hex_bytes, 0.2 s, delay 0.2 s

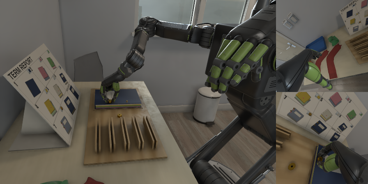R -104 415 784, 0 100 -1, -100 0 5, 11, tips 16 33 124, 25 59 126, 6 60 125, -9 41 57, -22 41 52. L 198 124 347, 0 100 0, 92 0 39, 96, tips 15 12 123, 21 -106 124, 4 -106 125, -13 -107 122, -28 -104 102. Base. Camera 466, 3 43 90, 100 -6 0

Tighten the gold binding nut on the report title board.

7FC7FE8007FC80CDA7FFF8008008008008008008008008008008008008008008007FC7FE802800800800000800800800800800800800800800800800800800800800800800800
